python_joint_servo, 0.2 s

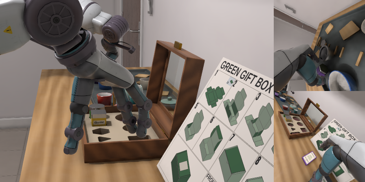R joints 95 88 -49 99 105 -69 -22, 647 -565 165, 0 0 -100, 85 53 0, 119, tips 21 -14 152, 30 130 154, 6 130 155. L joints 140 49 -119 91 72 -111 95, 728 463 56, -47 18 -86, -35 -94 0, 40, tips 21 -17 153, 21 -100 154, 9 -54 93. Torso joints 357. Base. Camera 582 -1235 423, 17 95 -26, 98 -17 1
right.servo_j([1.666, 1.542, -0.862, 1.733, 1.830, -1.208, -0.383])
right.gripper.move(0.119)
right.move_thumb(0.021, -0.014, 0.152)
right.move_index(0.030, 0.130, 0.154)
right.move_middle(0.006, 0.130, 0.155)
left.servo_j([2.449, 0.854, -2.079, 1.584, 1.261, -1.938, 1.660])
left.gripper.move(0.040)
left.move_thumb(0.021, -0.017, 0.153)
left.move_index(0.021, -0.100, 0.154)
left.move_middle(0.009, -0.054, 0.093)
torso.move(0.357)
base.move(0.000, 0.000, 0.000)

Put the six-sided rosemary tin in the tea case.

right.move_thumb(0.021, -0.013, 0.152)
left.servo_j([2.443, 0.859, -2.080, 1.591, 1.258, -1.935, 1.666])
left.move_index(0.021, -0.099, 0.154)
